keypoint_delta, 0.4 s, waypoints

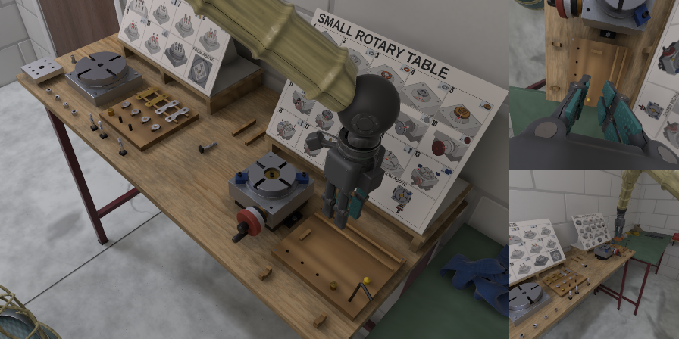R 155 631 523, -2 100 2, 79 0 62, 24. Base. Camera 1650, 0 71 70, 100 0 0

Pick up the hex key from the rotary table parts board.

R542519355482497539494498519 B500500500
